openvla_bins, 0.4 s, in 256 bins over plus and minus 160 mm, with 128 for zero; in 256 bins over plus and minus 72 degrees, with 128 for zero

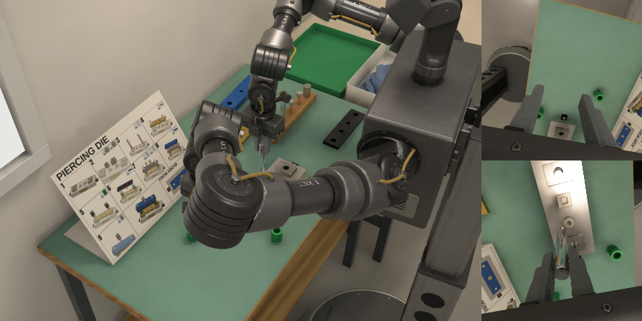R 60 -35 1554, 2 71 70, 82 39 -41, 18. L -68 132 1242, 2 71 70, -83 -38 41, 44. Base. Camera 2119, -2 -71 -70

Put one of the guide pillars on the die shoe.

120 162 117 128 128 128 19 128 128 128 128 128 128 103 128 128 128
